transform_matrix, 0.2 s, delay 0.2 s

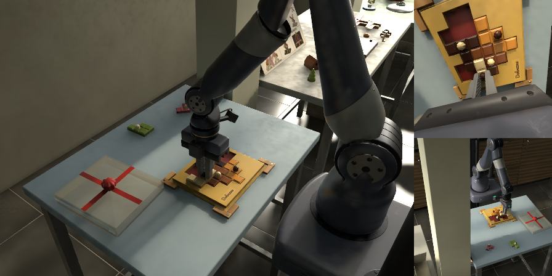R 403 67 36, 0 0 -100, -100 -1 0, 13. Base. Camera 2 622 660, 46 -65 -60, -81 -58 0
matrix: 0.006 -1.000 -0.003 0.403 -1.000 -0.006 0.002 0.067 -0.002 0.003 -1.000 0.036; gripper: 0.013
base: 0.000 0.000 0.000

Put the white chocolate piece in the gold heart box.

matrix: 0.005 -1.000 -0.003 0.402 -1.000 -0.005 0.002 0.068 -0.002 0.003 -1.000 0.030; gripper: 0.010
